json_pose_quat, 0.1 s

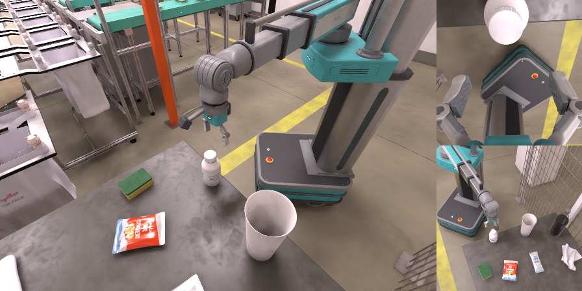R 487 560 177, 0 0 -100, 71 -71 0, 70. Camera 427 1009 593, 9 -70 -70, -100 -9 -3
{"arm": {"position": [0.487, 0.560, 0.177], "rotation": [0.001, 0.924, 0.383, 0.001], "gripper": 0.070}}

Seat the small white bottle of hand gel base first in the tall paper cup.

{"arm": {"position": [0.487, 0.560, 0.149]}}
